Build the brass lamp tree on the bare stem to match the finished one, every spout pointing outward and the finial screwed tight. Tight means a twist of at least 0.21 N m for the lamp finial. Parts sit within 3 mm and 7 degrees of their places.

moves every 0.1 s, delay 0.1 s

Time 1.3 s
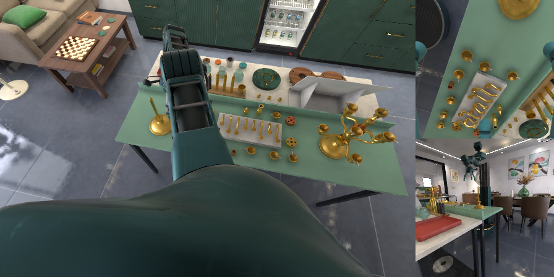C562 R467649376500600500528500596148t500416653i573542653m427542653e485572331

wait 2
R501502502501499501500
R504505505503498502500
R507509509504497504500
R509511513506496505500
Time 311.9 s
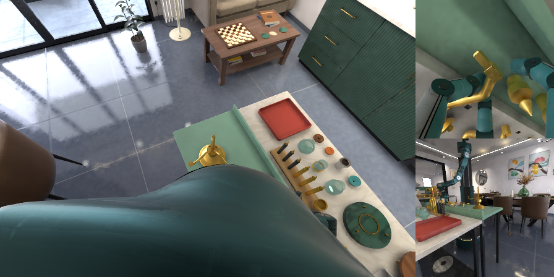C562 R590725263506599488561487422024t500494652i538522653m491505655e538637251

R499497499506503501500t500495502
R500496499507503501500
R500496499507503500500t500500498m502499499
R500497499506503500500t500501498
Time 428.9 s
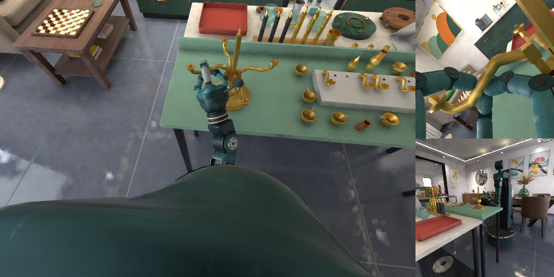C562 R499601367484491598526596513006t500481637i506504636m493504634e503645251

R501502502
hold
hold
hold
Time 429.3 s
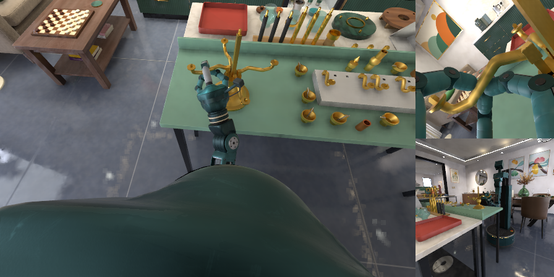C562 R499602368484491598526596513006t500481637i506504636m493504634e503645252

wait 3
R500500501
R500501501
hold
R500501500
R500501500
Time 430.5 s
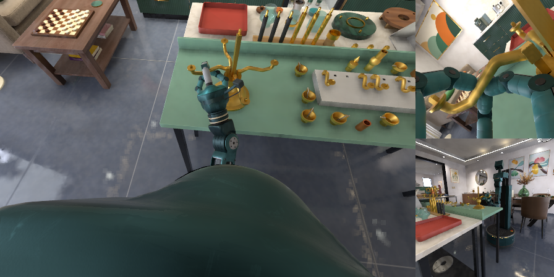C562 R499603368484491598526596513006t500481637i506504636m493504634e503645252

R500502500
hold
R500501500
R499501500
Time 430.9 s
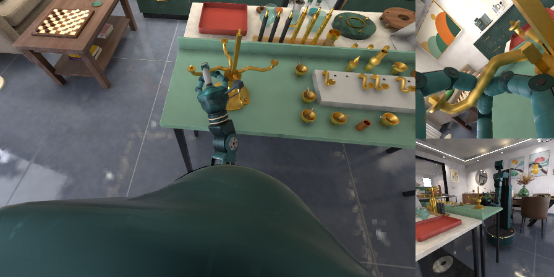C562 R499603368484491598526596513006t500481637i506504636m493504634e503645252

hold
R500501500
hold
hold
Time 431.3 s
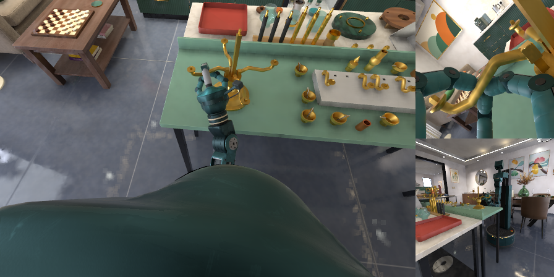C562 R499604368484491598526596513006t500481637i506504636m493504634e503645251

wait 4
R500501500
hold
R500502499
hold
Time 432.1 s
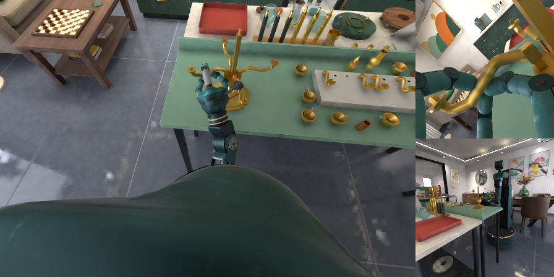C562 R499604368484491598526596513006t500481637i506504636m493504634e503645251

R500501500
R500501500
R500501500
R500502500
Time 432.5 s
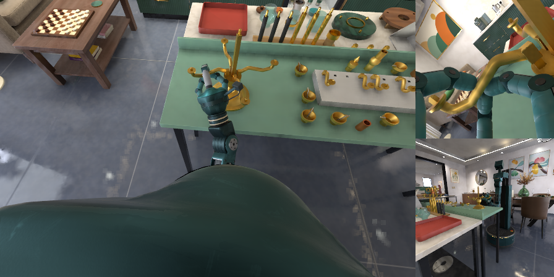C562 R499605368484491598526596513006t500481637i506504636m493504634e503645251

hold
R500501500
R500501500
R500502500
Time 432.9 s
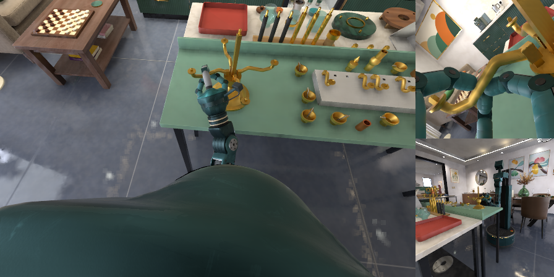C562 R499606368484491598526596513006t500481637i506504636m493504634e503645251

hold
R500502499
hold
R500502500t500508494i493497495m505496496
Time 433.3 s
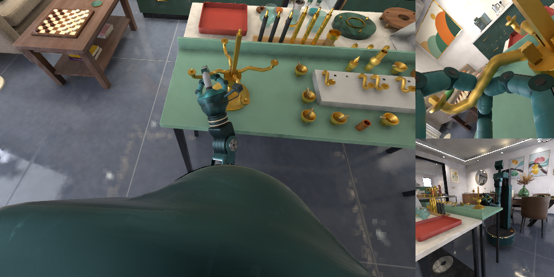C562 R499607368484491598526596513006t500481637i506504636m493504634e503645251

hold
R499501500
hold
hold
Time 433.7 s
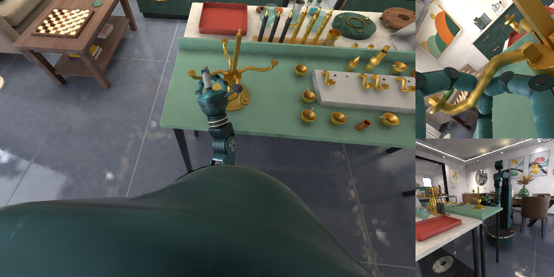C562 R499607368484491598526596513006t500481636i506504635m493504634e503645250

hold
hold
hold
R500500500
R500501500
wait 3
R499501499t500504498i496498498m503498498
R499500498t500501500i499500500m501500500
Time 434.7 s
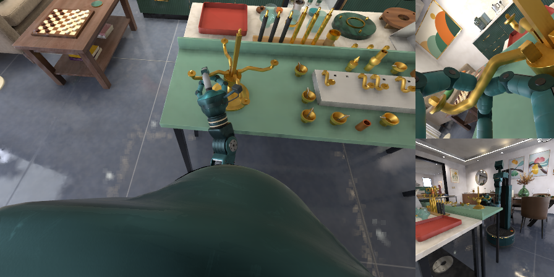C562 R499608368484491598526596513006t500481636i506504635m493504634e503645251

R498500497t500499500i501500500m499500500
R497499495t500499499i501501499m498501499
R497499493t500498499i502501499m498501500
R498498490t500498499i502501499m497502500
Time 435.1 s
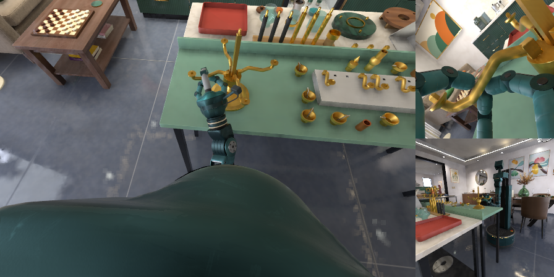C562 R498608367484491598526596513011t500478637i508505636m491505634e503645249

R498498488t500497500i508505500m492504501
R499497486t500499500i510506500m491505501
R499496484t500502500i509505499m492505501
R499497484t500504500i503502500m496502501
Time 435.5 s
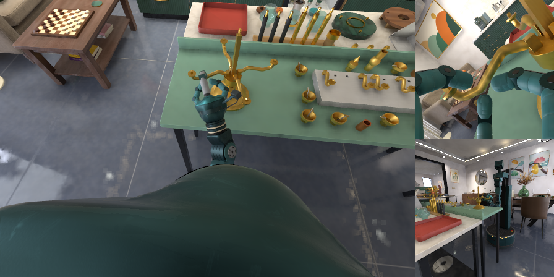C562 R498607362484491598526596513025t500476636i517510636m483510635e502645245

R499497487i500500501m500500501
R499497490i498499501
R499498494m502499500
hold
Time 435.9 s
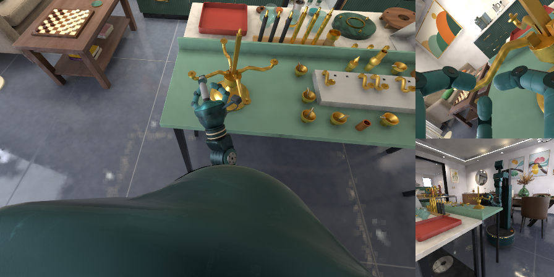C562 R497606357484492598526596512024t500480636i518510637m482510636e502644240

R500499500
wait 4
R500497500
R500494500e500493499
R500490500e500488499
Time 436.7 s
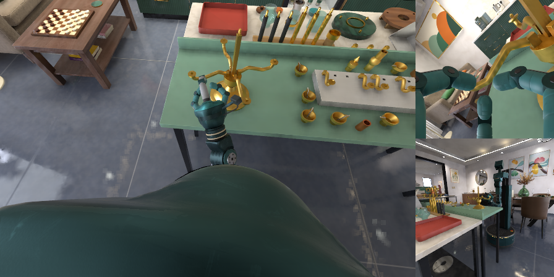C562 R497605357484491598526596513023t500480636i517510637m483510636e501644239

R500487500e500484499
R500484500e500483499
R500480500e500480500
R500477500e500479500
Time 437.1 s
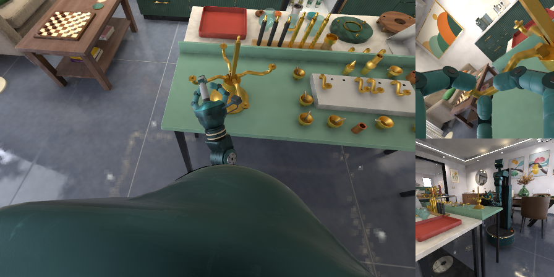C562 R497605357484491598526596513023t500480636i517510637m483510636e501644239

R500474500e500478501
R500473500e500478501
R500475500e500478500
R500476500e500478500
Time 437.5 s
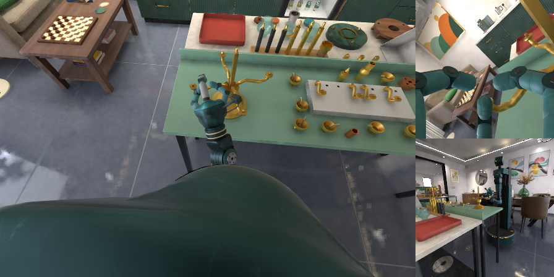C562 R497604357484491598526596513023t500480636i517510637m483510636e501644240

R500478500e500478500
R500478500e500478500
R500478500e500478500
R500477500e500478500
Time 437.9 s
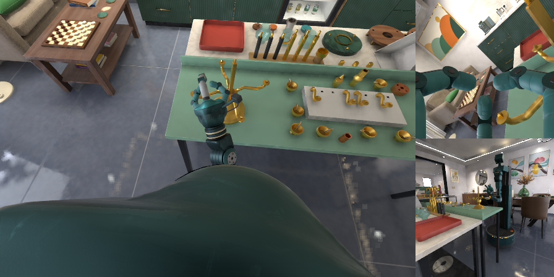C562 R497604357484491598526596513023t500480636i517510637m483510636e502644240

R500479500e500478499
R500478500e500478499
R500479500e500478499
R500477500e500478500
